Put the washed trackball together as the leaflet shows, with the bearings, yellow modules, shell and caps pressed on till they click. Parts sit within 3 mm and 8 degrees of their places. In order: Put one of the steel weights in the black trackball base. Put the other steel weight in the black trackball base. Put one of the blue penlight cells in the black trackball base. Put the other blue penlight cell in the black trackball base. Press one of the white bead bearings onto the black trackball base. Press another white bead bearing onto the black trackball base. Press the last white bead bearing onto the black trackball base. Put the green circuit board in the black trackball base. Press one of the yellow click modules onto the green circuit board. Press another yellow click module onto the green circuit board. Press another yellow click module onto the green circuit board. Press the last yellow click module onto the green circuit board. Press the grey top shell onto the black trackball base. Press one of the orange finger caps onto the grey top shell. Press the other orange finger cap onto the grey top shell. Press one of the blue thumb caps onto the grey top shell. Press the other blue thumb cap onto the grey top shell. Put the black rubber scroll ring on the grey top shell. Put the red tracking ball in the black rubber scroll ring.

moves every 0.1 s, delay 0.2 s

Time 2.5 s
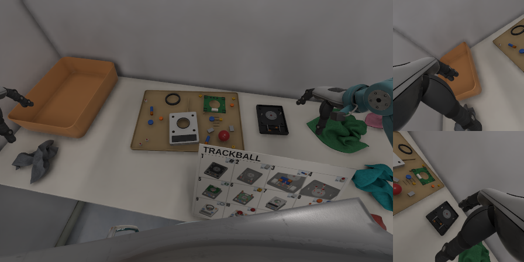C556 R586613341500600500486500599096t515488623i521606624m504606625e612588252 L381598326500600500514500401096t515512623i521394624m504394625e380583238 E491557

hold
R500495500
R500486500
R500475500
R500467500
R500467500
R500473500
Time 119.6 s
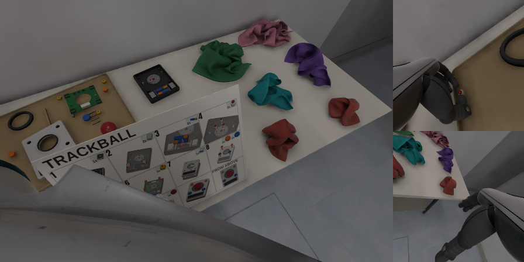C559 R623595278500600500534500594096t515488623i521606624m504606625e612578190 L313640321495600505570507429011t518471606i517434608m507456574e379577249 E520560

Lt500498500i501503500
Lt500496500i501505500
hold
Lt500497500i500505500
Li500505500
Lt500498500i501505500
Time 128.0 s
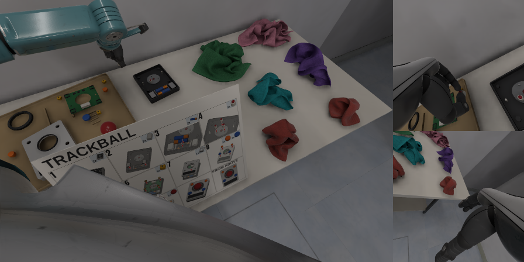C559 R623595278500600500534500594096t515488623i521606624m504606625e612577190 L437613384498600502569502428001t518466607i519444609m507455564e404551320 E520560

L539536518t500492496
L526530512502500501500i502508495
L512520506t501491495i502509494
L504510503
L501504501t501492496i501508495
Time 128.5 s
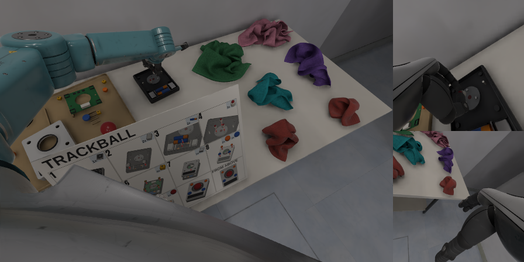C559 R623595278500600500534500594096t515488623i521606624m504606625e612578190 L458632394494600504570507428001t517466607i519444609m507455563e428561325 E520560

Lt500495497i501506497
Lt500496498i501505498
Li501505497
Lm500500501
L500502500499500500500
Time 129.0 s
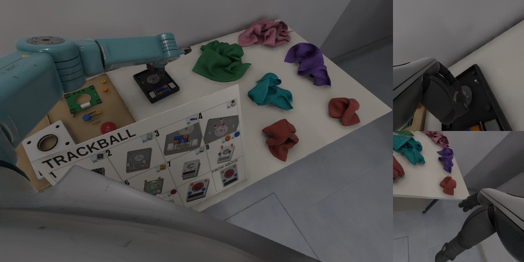C559 R623595278500600500534500594096t515488623i521606624m504606625e612578190 L458633394495600505569507428001t517466607i519444609m507455563e429562325 E520560

L500504500498501500500
L500505500
L500504500
L500504500
L500504500
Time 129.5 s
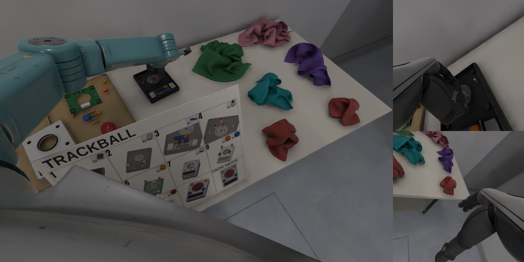C559 R623595278500600500534500594096t515488623i521606624m504606625e612578190 L458635394495600503569506428001t517466607i519445609m507455564e430563325 E520560

L500505500
L500505500
L500504500
L500504500
L500505500
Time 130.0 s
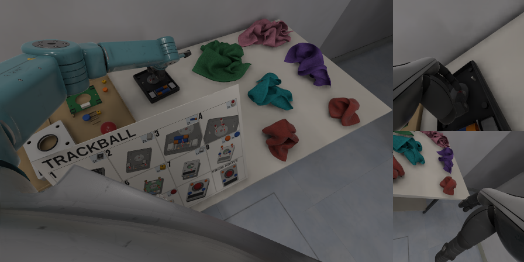C559 R623595278500600500534500594096t515488623i521606624m504606625e612578190 L458637394495600503569506428001t517466607i519445609m507455564e431564325 E520560

L500505500
Lt501495497
L501503499i501506497
Lt501494497i501507496m500500499
Lt501493497i502508496
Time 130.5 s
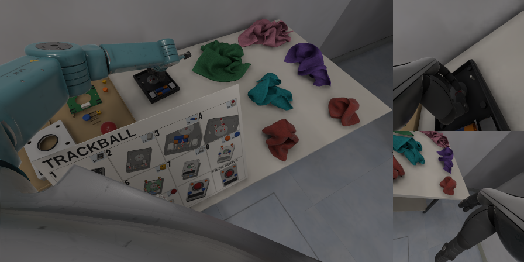C559 R623595278500600500534500594096t515488623i521606624m504606625e612578190 L458638394495600504569506428001t517466606i518444608m507455564e431564325 E520560

L500500500500500500500t501492496i502509495
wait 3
Lt501493497i501508496
Lt500497499i500503499
Lt500501500i500499500
hold
Lt500503500i500498500
Lt500503500i500497500
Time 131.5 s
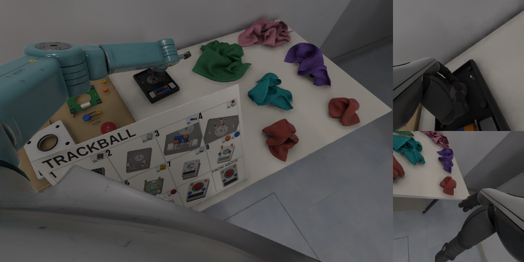C559 R623595278500600500534500594096t515488623i521606624m504606625e612578190 L458638394495600504569506428002t517466606i519443609m507455563e431564325 E520560

Lt500505500i499493500m500501502
Lt500504500i499493499m500501506
Lt500502500m500502507
Lm500501507
Lm499500506
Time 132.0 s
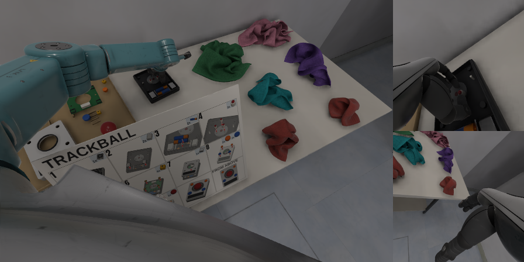C559 R623595278500600500534500594096t515488623i521606624m504606625e612578190 L458638394495600504569506428010t517472606i518436608m507457568e431564325 E520560

hold
hold
L500497499
L499492498
L494481493499499500500
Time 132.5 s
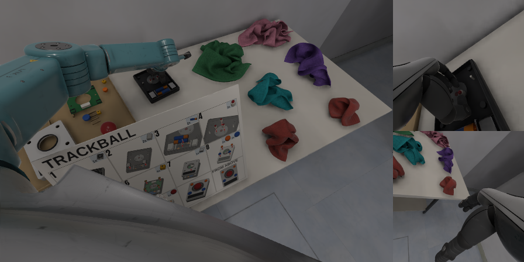C559 R623595278500600500534500594096t515488623i521606624m504606625e612578190 L458638394494600504569506428011t518471606i518435608m506457574e431564325 E520560

L487471485499498500500
L478469475500497500500
L470475466500497500500
L463486458499496500500e451487483
L460494454499496500500e452488478
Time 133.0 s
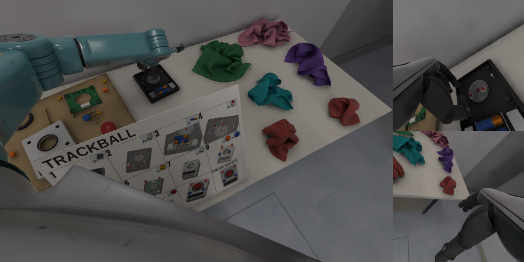C559 R623595278500600500534500594096t515488623i521606624m504606625e612578190 L449625384494600504571506430011t518471606i518435608m506457574e413558322 E520560

L459499453499496500500e455491474
L459501452499496500500e458489472
L459501452500495500500
L459500452500495500500
L459500453499496500500
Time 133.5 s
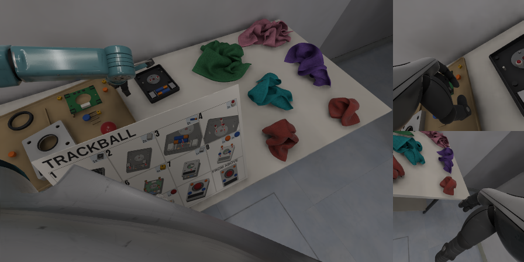C559 R623595278500600500534500594096t515488623i521606624m504606625e612578190 L428623359495600504576506436011t518471606i518435608m506457574e390552308 E520560

L462500456499496500500
L469501464499496501500
L476501473
L485500483499499500500
L493500492
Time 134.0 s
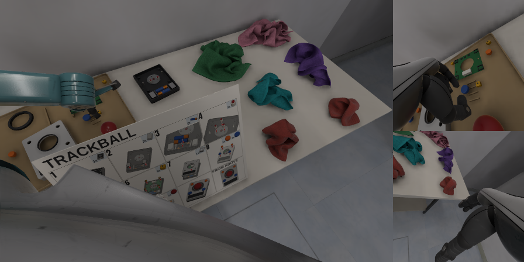C559 R623595278500600500534500594096t515488623i521606624m504606625e612578190 L410624338494600503580507440011t518471606i518435608m506457574e376544292 E520560

L498500497500499500500
hold
hold
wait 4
Le499502497
hold
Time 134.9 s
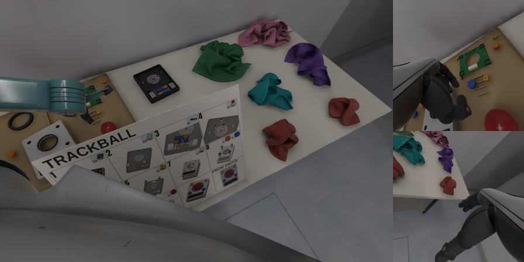C559 R623595278500600500534500594096t515488623i521606624m504606625e612578190 L408623336494600503581506441011t518471606i518435608m506457574e375542290 E520560

Le499505496
L500500501
Le499506496
L500500501500500500500
Le499506496
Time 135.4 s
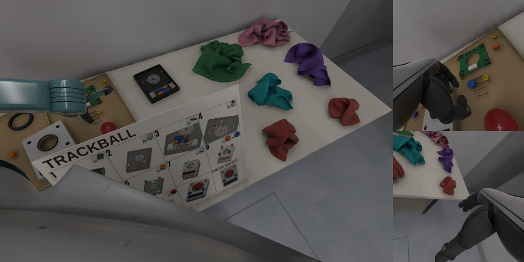C559 R623595278500600500534500594096t515488623i521606624m504606625e612578190 L408624336494600503581506441011t518471606i518435608m506457574e374545289 E520560

hold
Le498507494
Le498509493
Le498512491
Le499515490
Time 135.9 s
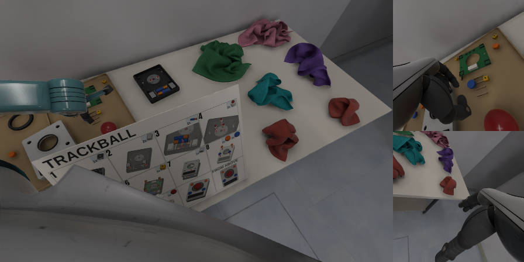C559 R623595278500600500534500594096t515488623i521606624m504606625e612578190 L408624336494600502581506441011t518471606i518435608m506457574e373548286 E520560

Le499520486
Le500525483
L500500499e503531479
Le506535477
Le509537476
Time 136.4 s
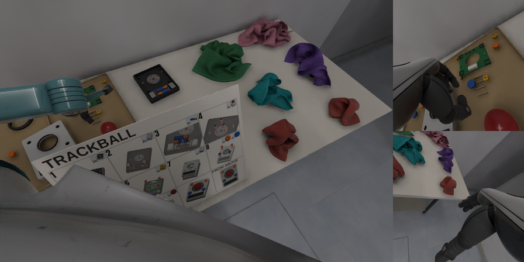C559 R623595278500600500534500594096t515488623i521606624m504606625e612577190 L408623336494600502581506441011t518471606i518435608m506457574e374559278 E520560

Le513538477
Le517538477
L500501500500500500500e521537479
Le524536480
Le523530484
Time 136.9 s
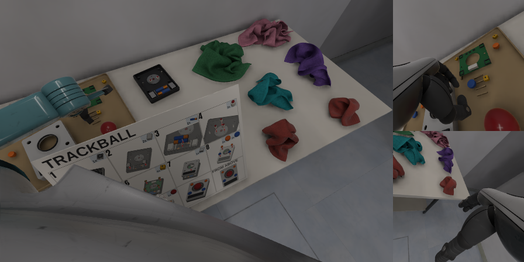C559 R623595278500600500534500594096t515488623i521606624m504606625e612578190 L408623336494600502581506441011t518471606i518435608m506457574e381580266 E520560

hold
hold
hold
L499500498
L496500495500498500500
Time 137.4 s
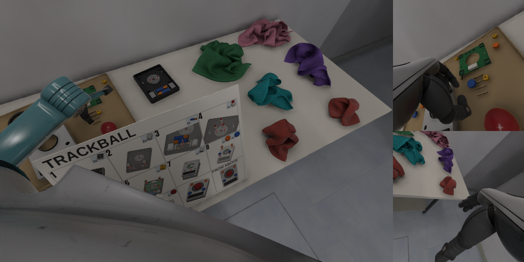C559 R623595278500600500534500594096t515488623i521606624m504606625e612578190 L408624336494600502581506441011t518471606i518435608m506457574e387587262 E520560

L488500487500495500500
L480500479500492500500
L471500469500489500500
L464500461500486500500
L459501456500484500500
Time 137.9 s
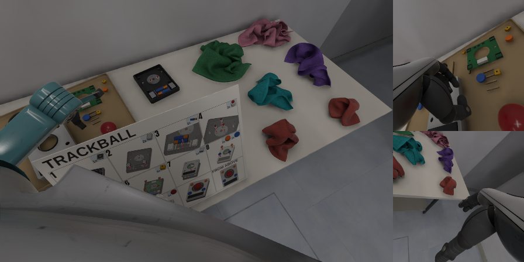C559 R623595278500600500534500594096t515488623i521606624m504606625e612578190 L400623327494600502587506451011t518471606i518435608m506457574e386586252 E520560

L458501454501484501500e504488450
L459500454501484501500e506485451
L459500453500483501500e511486455
L459503453500483501500e515487458
L460507453500484501500e517488461
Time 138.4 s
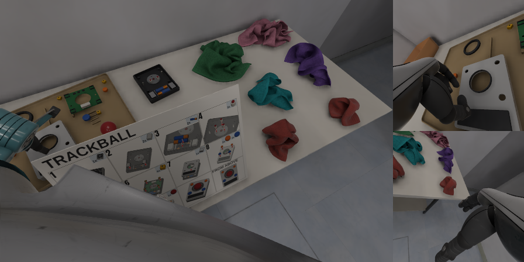C559 R623595278500600500534500594096t515488623i521606624m504606625e612578190 L377623303494600501597506479011t518471606i518435608m506457574e389579225 E520560

L463514455500485501500e524498468
L468521460500487501500e528507476
L477526470500490500500
L485525480500493500500
L492518490
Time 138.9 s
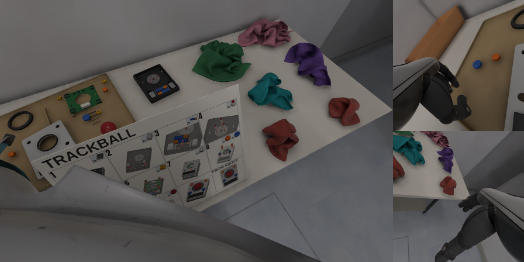C559 R623595278500600500534500594096t515488623i521606624m504606625e612578190 L359632281494600500600506504011t518471606i518435608m506457574e400578210 E520560

L497509497500499501500
L500503500
L500501500
hold
hold
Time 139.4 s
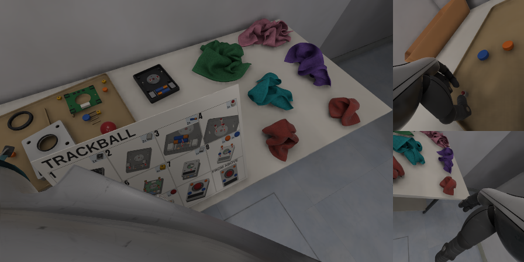C559 R623595278500600500534500594096t515488623i521606624m504606625e612578190 L357637278493600500599507507011t518471606i518435608m506457574e402579209 E520560

L499502500
L498503500500499500500
L499504500
L500505500
L500506500
L500505500
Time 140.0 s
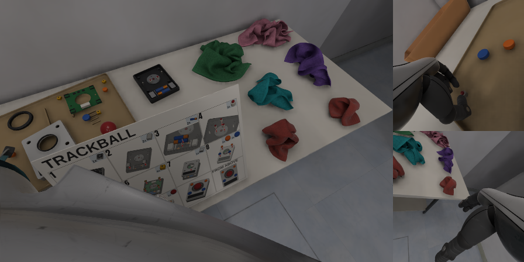C559 R623595278500600500534500594096t515488623i521606624m504606625e612578190 L356638278493600500599507508011t518471606i518435608m506457574e402580210 E520560

L500503500
hold
hold
Lt500497500i500503500
Lt500495500i500505500
Li500505500
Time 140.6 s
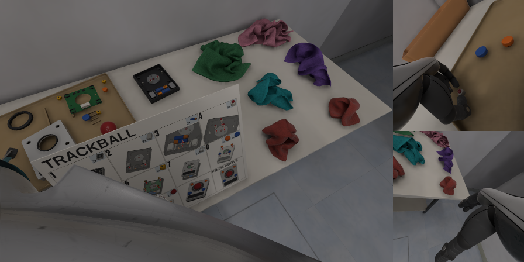C559 R623595278500600500534500594096t515488623i521606624m504606625e612578190 L356640278493600500599507508010t518471606i518435608m506457574e403581210 E520560

Lt500497500i500505500
Li501505500
Lt500498500i501505500
Lt500498500i501505500
Lt500501500i500501500
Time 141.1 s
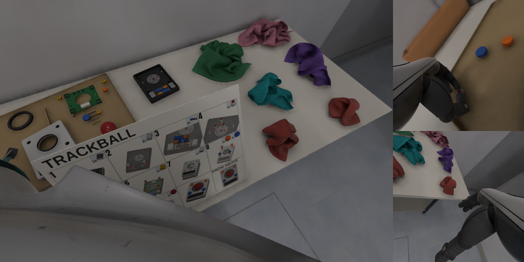C559 R623595278500600500534500594096t515488623i521606624m504606625e612578190 L356640278493600500599507508001t518466606i519443608m506457574e403581210 E520560

Lt500498498i500503497m500500499
Lm500500498
L500501500t501496498i501504498m500500497
hold
Lt501496498i501505498m500500497
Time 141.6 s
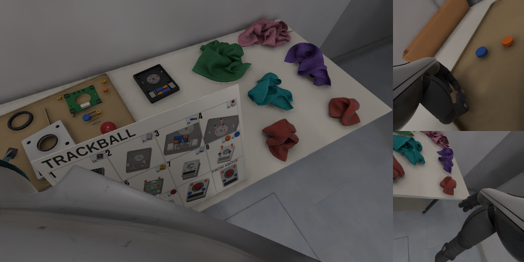C559 R623595278500600500534500594096t515488623i521606624m504606625e612578190 L356640278493600500599507508000t517466606i519444607m506457572e403581210 E520560

Lt500495498m500500497
hold
Lt501494497i501506497m500500497
L501497501
L502491503499502500500t501492497i501508497m500499498
L506481508499506500500
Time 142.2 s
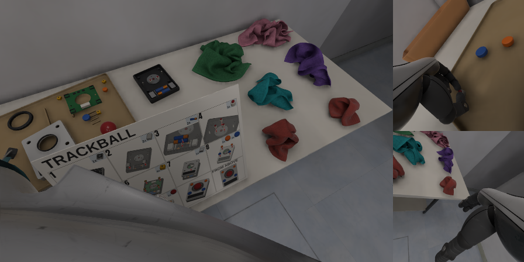C559 R623595278500600500534500594096t515488623i521606624m504606625e612578190 L356640278493600500599507508000t518466606i519444608m506457567e403581210 E520560

L512475516500510500500t501491495i502509495m500499498e489489500
L521480528500517500500e486491504
L530489538500523499500e485495510
L535496545500528499500t501490495m500499498e483498515
L538499548501530500500e481499521
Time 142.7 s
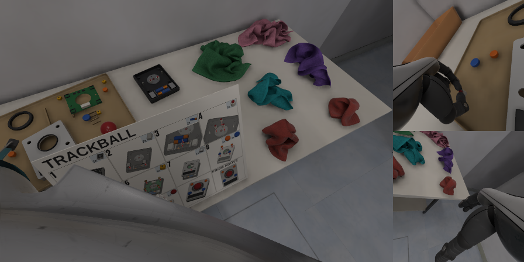C559 R623595278500600500534500594096t515488623i521606624m504606625e612578190 L364631288493600500599507488001t518466607i521444609m506456564e397577212 E520560

L539500549501531500500e480500526
L539500550500531499500e479501530
L539500550500532499500e478499535
L539500550500532499500e478497539
L539500550501531499500e479495544
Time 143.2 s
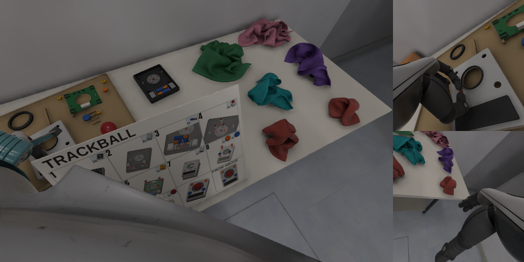C559 R623595278500600500534500594096t515488623i521606624m504606625e612578190 L384630313494600504577507437001t518466607i521444609m506455563e386577227 E520560

L539500550501531499500
L539500550500531499500
L539500551500531499500
L539500551501532499500e489482560
L539499550501532498500
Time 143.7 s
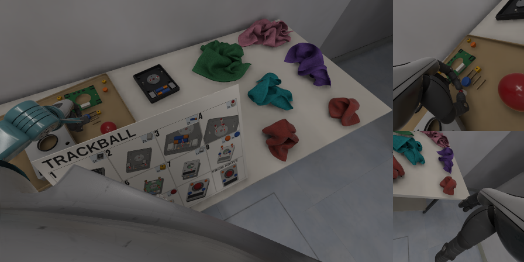C559 R623595278500600500534500594096t515488623i521606624m504606625e612578190 L406630340498600506530506405001t518466607i521444609m506455563e377574254 E520560

L537499549500530498500
L534499548500528499500e513498550
L534499548501529499500e526520540
L538499549501530498500e538531540
L541499551501531498500e545525548
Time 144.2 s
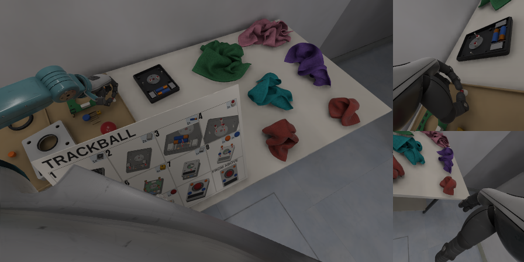C559 R623595278500600500534500594096t515488623i521606624m504606625e612578190 L426631366501600505475505403001t518465607i521445608m506455563e381571283 E520560

L541499551501532499500e552514554
L537499547501529499500
L533500540501525499500t500495498i499505498
L525504530501519500500t499500502i498500502m500502512
L488499486500491501500t500498502
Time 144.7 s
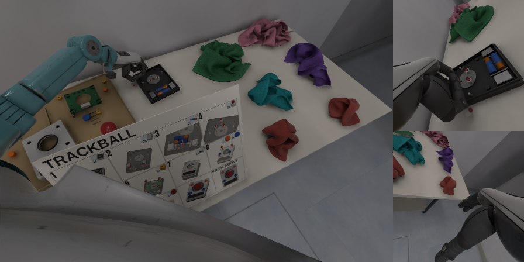C559 R623595278500600500534500594096t515488623i521606624m504606625e612578190 L446631391506600503428507431000t518460604i521449605m506455563e408577309 E520560

Lt500497501
Lt500499500
Lt501496498i501505498m500499499
Lt501493496i501508496m500500497
Lt502492495i502509495m500500497
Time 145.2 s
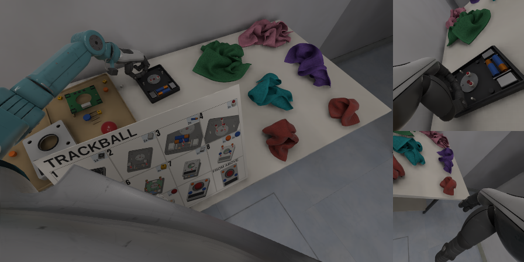C559 R623595278500600500534500594096t515488623i521606624m504606625e612578190 L445631390505600504431506428000t517460607i519448608m506457574e403578305 E520560

Lt502491495m500500497
Lt501491495m500500497
Lm500500497
L500497500m500500497
L499491499m500500497
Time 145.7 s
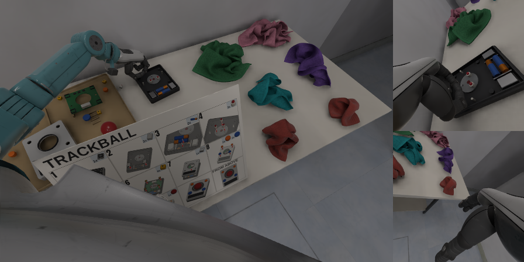C559 R623595278500600500534500594096t515488623i521606624m504606625e612578190 L444631390505600504431506428000t517460606i519450607m506457569e403578305 E520560

L499481500m500500497
L500473500m500500497
L500467500
L500466500m500499498
L500470500
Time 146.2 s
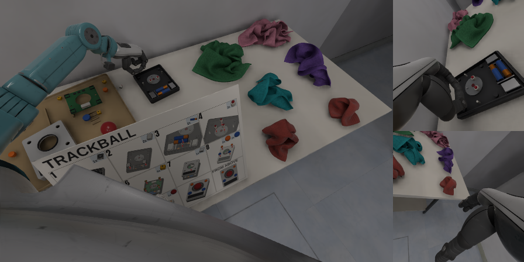C559 R623595278500600500534500594096t515488623i521606624m504606625e612578190 L444622390505600504431506428000t517460606i519450607m506456565e399574305 E520560

L500478500m500499499
L500486501
hold
hold
L500500500
